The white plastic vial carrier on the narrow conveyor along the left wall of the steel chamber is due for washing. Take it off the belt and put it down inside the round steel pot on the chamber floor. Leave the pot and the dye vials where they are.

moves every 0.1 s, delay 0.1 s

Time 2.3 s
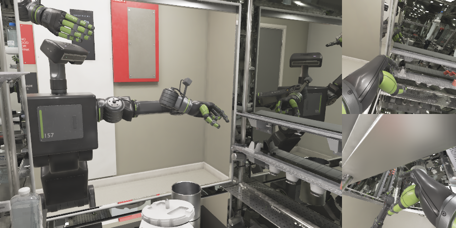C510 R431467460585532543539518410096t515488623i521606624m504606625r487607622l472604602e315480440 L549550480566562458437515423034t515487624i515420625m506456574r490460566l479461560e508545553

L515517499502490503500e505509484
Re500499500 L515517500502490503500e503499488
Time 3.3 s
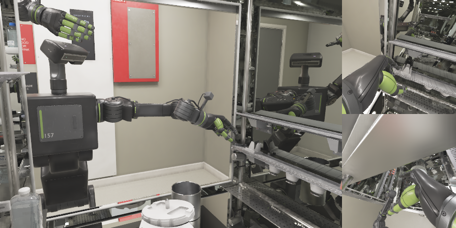C510 R431467460585532543539518410096t515488623i521606624m504606625r487607622l472604602e315480440 L558561481568568473452513413034t515487624i515420625m506456574r490460566l479461560e510546545

Re501500499 L506502502498493502500e501488494
Re501500499 L508503503497491503500e502485492
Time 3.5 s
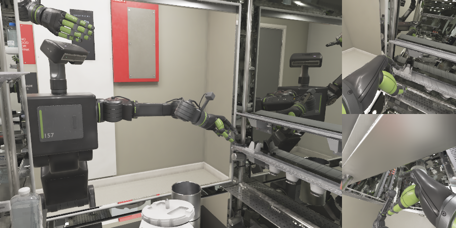C510 R431467460585532543539518410096t515488623i521606624m504606625r487607622l472604602e315480439 L560562481569568475457511411034t515487624i515420625m506456574r490460566l479461560e510543544

Re500500500 L511505505497487504500e502484488
L514505507496484504500e501483485
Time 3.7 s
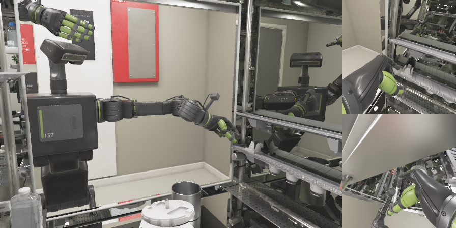C510 R431467460585532543539518410096t515488623i521606624m504606625r487607622l472604602e315480439 L562563482569569478462509408034t515487624i515420625m506456574r490460566l479461560e510542543

L515505507496483504500e501487484
L515505507496483504500
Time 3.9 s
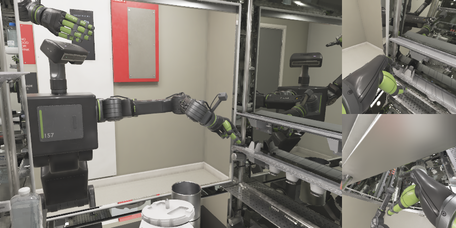C510 R431467460585532543539518410096t515488623i521606624m504606625r487607622l472604602e315480439 L566565484569572486477504403034t515487624i515420625m506456574r490460566l479461560e511537538

L516505506497483504500
L517506505497484504500
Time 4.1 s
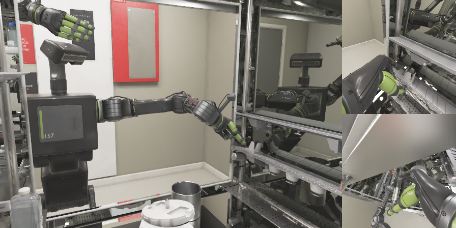C510 R431467460585532543539518410096t515488623i521606624m504606625r487607622l472604602e315480440 L569566485568573492486501401034t515487624i515420625m506456574r490460566l479461560e511536536

L517506504497485503500
L516506503498486502500
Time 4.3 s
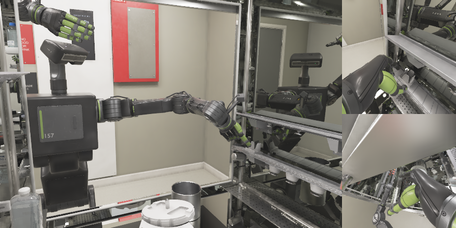C510 R431467460585532543539518410096t515488623i521606624m504606625r487607622l472604602e315480440 L574568486566576500501498400034t515487624i515420625m506456574r490460566l479461560e511536528

L514504501499489501500
L511503500499492500500
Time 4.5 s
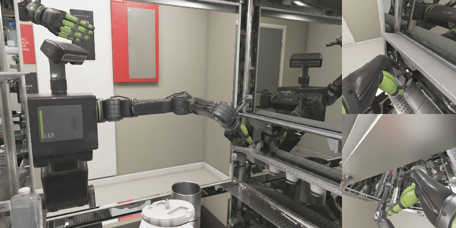C510 R431467460585532543539518410096t515488623i521606624m504606625r487607622l472604602e315480440 L578570486564576505510498401034t515487624i515420625m506456574r490460566l479461560e511536522

L508502500500494500500
L506501500500496500500
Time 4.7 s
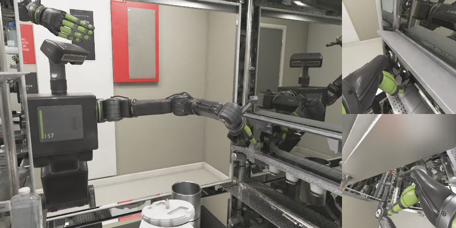C510 R431467460585532543539518410096t515488623i521606624m504606625r487607622l472604602e315480440 L579570486564577507514497401034t515487624i515420625m506456574r490460566l479461560e511536520

hold
L499499501
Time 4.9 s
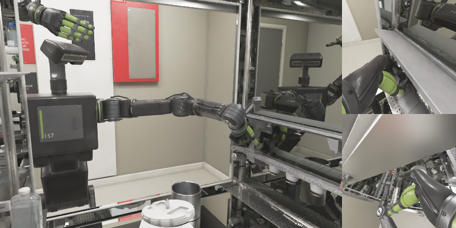C510 R431467460585532543539518410096t515488623i521606624m504606625r487607622l472604602e315480440 L581571486564577509517497401034t515487624i515420625m506456574r490460566l479461560e510536517

hold
hold
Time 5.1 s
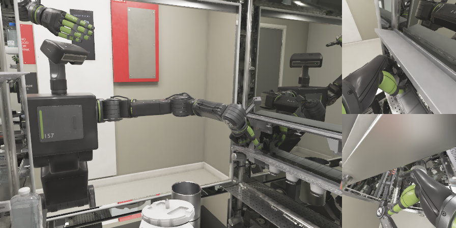C510 R431467460585532543539518410096t515488623i521606624m504606625r487607622l472604602e315480440 L581571486564577509517497401034t515487624i515420625m506456574r490460566l479461560e510536517

hold
hold
L497497500
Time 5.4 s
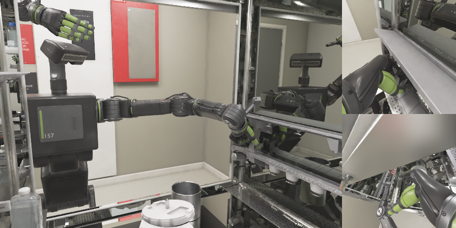C510 R431467460585532543539518410096t515488623i521606624m504606625r487607622l472604602e315480440 L581571486564577509516497401034t515487624i515420625m506456574r490460566l479461560e510536517

hold
L498497501
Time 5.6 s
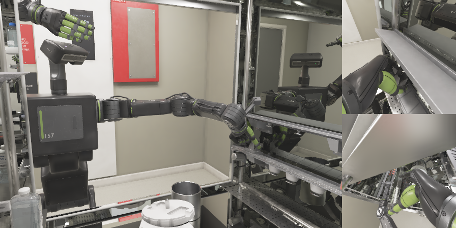C510 R431467460585532543539518410096t515488623i521606624m504606625r487607622l472604602e315480440 L580571486564577508516497401034t515487624i515420625m506456574r490460566l479461560e510536517

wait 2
Lt500497500i500503500
Lt500494500i500505500
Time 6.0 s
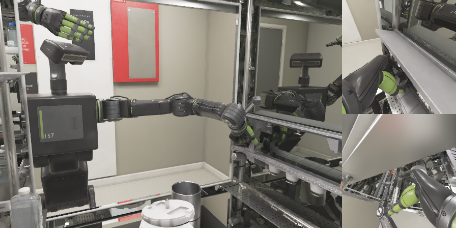C510 R431467460585532543539518410096t515488623i521606624m504606625r487607622l472604602e315480440 L580570486564577509516497401034t515487624i515420625m506456574r490460566l479461560e510536517

hold
Lt500495500i501505500
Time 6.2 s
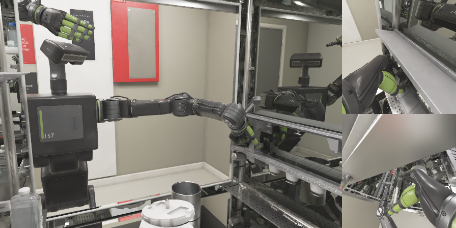C510 R431467460585532543539518410096t515488623i521606624m504606625r487607622l472604602e315480440 L580570486564577509516497401029t515483624i515423625m506456574r490460566l479461560e510536517

Lt500496500i500505500
hold
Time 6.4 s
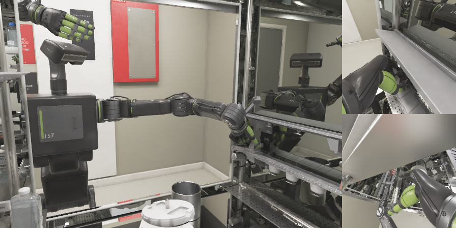C510 R431467460585532543539518410096t515488623i521606624m504606625r487607622l472604602e315480440 L580570486564577509516497401025t515481624i515425625m506456574r490460566l479461560e510536517

Lt500496500i500504500
Lt500498500i500502500
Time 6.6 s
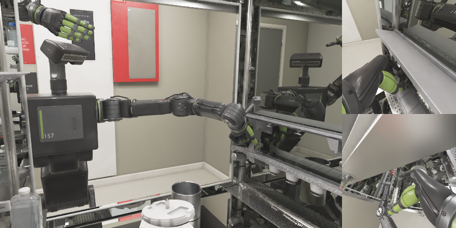C510 R431467460585532543539518410096t515488623i521606624m504606625r487607622l472604602e315480440 L580570486564577509516497401023t515480625i515427625m506456574r490460566l479461560e510536517

Lt500494499i501506499m500500498r500500498l500500498
Lt500490498i501510498m500500497r500500497l500500497
Lt500489498i501511498m500500497
Lt501488498i501512498m500500497r500500497l501500497
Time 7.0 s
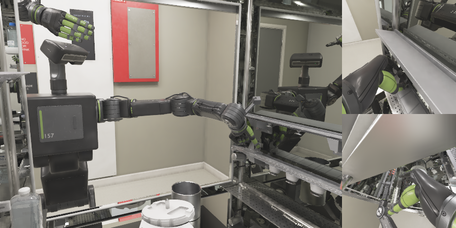C510 R431467460585532543539518410096t515488623i521606624m504606625r487607622l472604602e315480440 L580570486564577508516497401021t515478624i515428625m506456572r490460564l479461558e510536517

L498498501m500500497r500500497
L495494500501501500500m500500497l501499498
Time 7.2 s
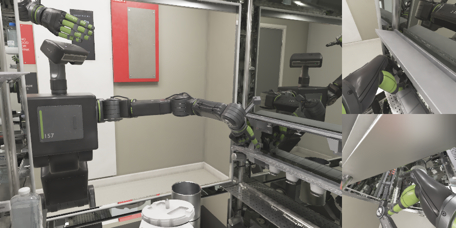C510 R431467460585532543539518410096t515488623i521606624m504606625r487607622l472604602e315480440 L580570486564577509516497401021t515478624i515428625m506456570r490460562l479461556e510536518

L492489498502504499500m500500497r500500497l500500498
L488487496502507498500
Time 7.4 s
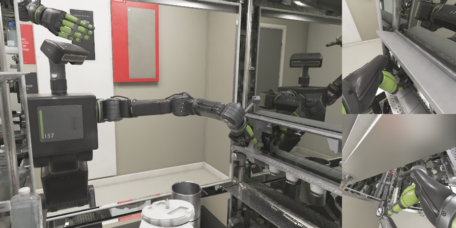C510 R431467460585532543539518410096t515488623i521606624m504606625r487607622l472604602e315480440 L579569486564576508514499401021t515478624i515428625m506456568r490460561l479460555e510536519

L485488496502510498500m500500497r500499497l500500498
L482491496503513498500e501494521
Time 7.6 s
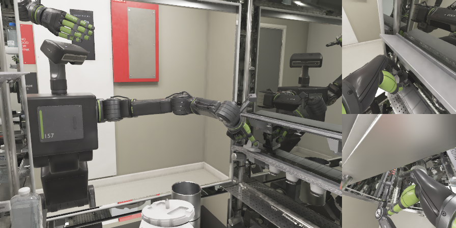C510 R431467460585532543539518410096t515488623i521606624m504606625r487607622l472604602e315480440 L577567485566575506509500400021t515478624i515428625m506456567r490460559l479461554e511535520

L480493495504516498500m500500497r500499498l500499498e501495521
L479495494504517498500e500499523
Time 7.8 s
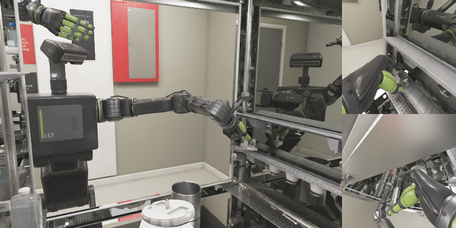C510 R431467460585532543539518410096t515488623i521606624m504606625r487607622l472604602e315480440 L572565483568574499494503400021t515478624i515428625m506456565r490459558l479460553e511534528

L479496494503517498500
L480495494503517498500m500499499r499499499l500499499
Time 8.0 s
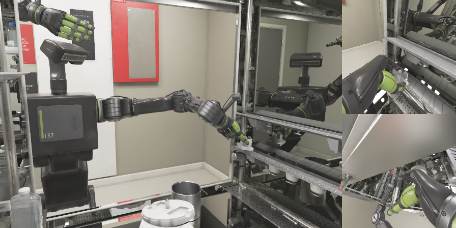C510 R431467460585532543539518410096t515488623i521606624m504606625r487607622l472604602e315480440 L568564482568573492482506402021t515478624i515428625m506456564r490459557l479460552e511534533

L480496495503517498500
L481496496503516498500
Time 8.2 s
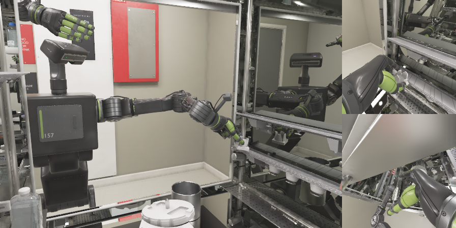C510 R431467460585532543539518410096t515488623i521606624m504606625r487607622l472604602e315480439 L564563480568572484469509405021t515478624i515428625m506455563r490459556l478459551e511535537

L483496496503514498500r500498499
L489497497502509499500
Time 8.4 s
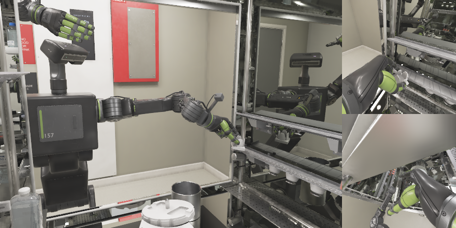C510 R431467460585532543539518410096t515488623i521606624m504606625r487607622l472604602e315480439 L560563479567571479459512410022t515478624i515428625m506455563r490458556l478459551e510536540

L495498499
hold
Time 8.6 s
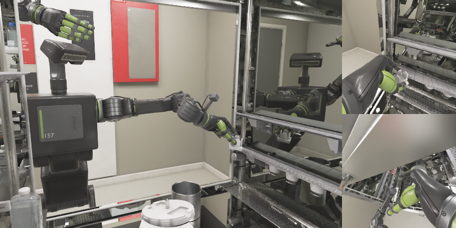C510 R431467460585532543539518410096t515488623i521606624m504606625r487607622l472604602e315480439 L559563479567571477456512411022t515478624i515428625m506455563r490457556l478459551e510537541

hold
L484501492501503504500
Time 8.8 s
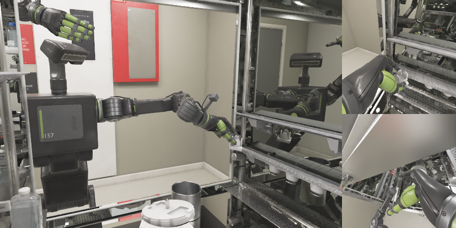C510 R431467460585532543539518410096t515488623i521606624m504606625r487607622l472604602e315480439 L559563479567571477456512411022t515478624i515428625m506455563r490457556l478459551e510537541

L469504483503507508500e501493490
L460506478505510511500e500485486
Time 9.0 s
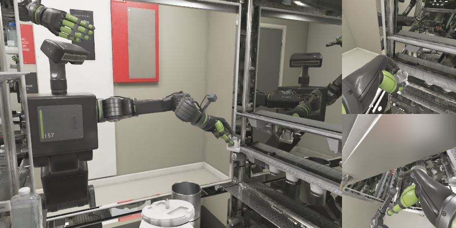C510 R431467460584532543539518410096t515488623i521606624m504606625r487607622l472604602e315480439 L553564475561575475451511413012t516472624i516435624m506455563r490457556l478459551e510535539

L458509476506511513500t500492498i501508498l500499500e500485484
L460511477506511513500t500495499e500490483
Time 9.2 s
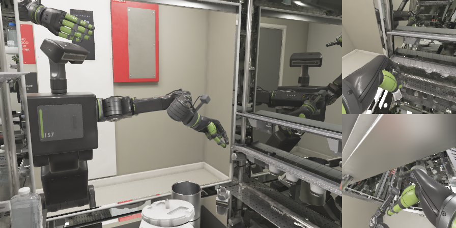C510 R431467460585532543539518410096t515488623i521606624m504606625r487607622l472604602e315480439 L543566470552582474443510418004t516467622i516440623m506455563r490457556l478458551e510532535

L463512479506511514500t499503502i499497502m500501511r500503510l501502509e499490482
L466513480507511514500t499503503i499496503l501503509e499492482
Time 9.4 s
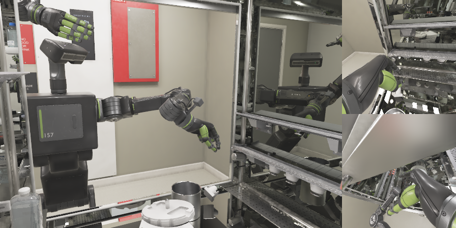C510 R431467460585532543539518410096t515488623i521606624m504606625r487607622l472604602e315480439 L535570465541587474436508424002t516465622i517441623m506456565r490458557l478459552e510530532

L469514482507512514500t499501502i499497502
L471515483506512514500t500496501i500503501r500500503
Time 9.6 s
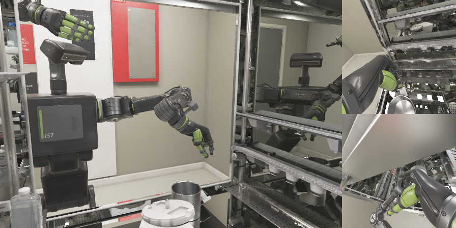C510 R431467460585532543539518410096t515488623i521606624m504606625r487607622l472604602e315480440 L528573461530592476429505430006t515468625i516437625m506457573r490460565l479461559e510529528

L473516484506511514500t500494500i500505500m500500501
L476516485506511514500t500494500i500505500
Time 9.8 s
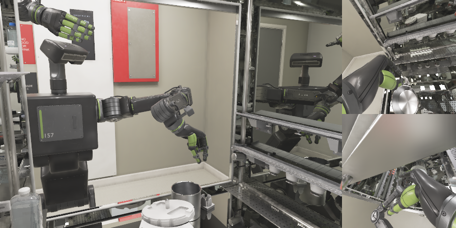C510 R431467460585532543539518410096t515488623i521606624m504606625r487607622l472604602e315480440 L523576458521595478424502435003t515466625i516439626m506456574r490460566l479461560e510529526

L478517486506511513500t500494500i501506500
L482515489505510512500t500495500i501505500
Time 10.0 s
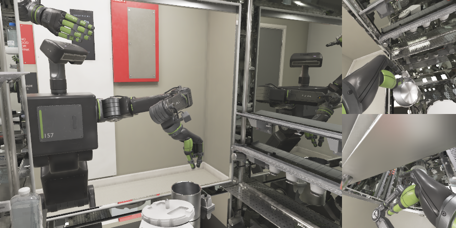C510 R431467460585532543539518410096t515488623i521606624m504606625r487607622l472604602e315480440 L517581454507598482418495443000t515461625i516443626m506457574r490460566l479461560e510529521

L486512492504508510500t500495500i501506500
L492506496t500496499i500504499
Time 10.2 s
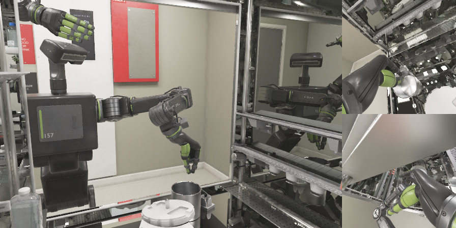C510 R431467460585532543539518410096t515488623i521606624m504606625r487607622l472604602e315480440 L513584452498599485415491448000t515459625i517446626m506457574r490460566l479461560e510530520

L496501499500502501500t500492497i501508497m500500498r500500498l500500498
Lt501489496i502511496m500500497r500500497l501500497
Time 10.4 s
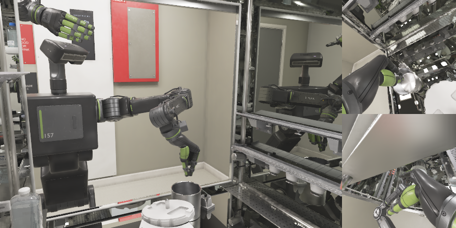C510 R431467460585532543539518410096t515488623i521606624m504606625r487607622l472604602e315480440 L513585452497599486414490449000t515459625i516447626m506457574r490460566l479461560e510530519

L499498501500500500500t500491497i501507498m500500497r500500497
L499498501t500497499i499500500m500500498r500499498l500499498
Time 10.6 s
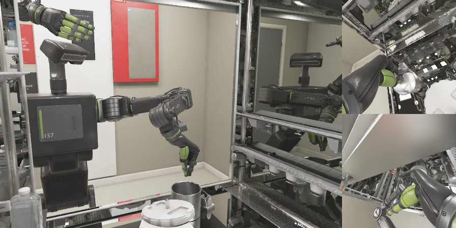C510 R431467460585532543539518410096t515488623i521606624m504606625r487607622l472604602e315480440 L513585452497599486414490450000t515460625i517450625m506457571r490460563l479461557e510530519

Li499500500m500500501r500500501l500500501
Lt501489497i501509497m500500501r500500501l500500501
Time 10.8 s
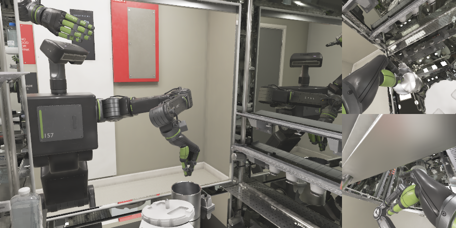C510 R431467460585532543539518410096t515488623i521606624m504606625r487607622l472604602e315480440 L513585452497599486414490450000t515460625i517448626m506457571r490460563l479461557e510530519

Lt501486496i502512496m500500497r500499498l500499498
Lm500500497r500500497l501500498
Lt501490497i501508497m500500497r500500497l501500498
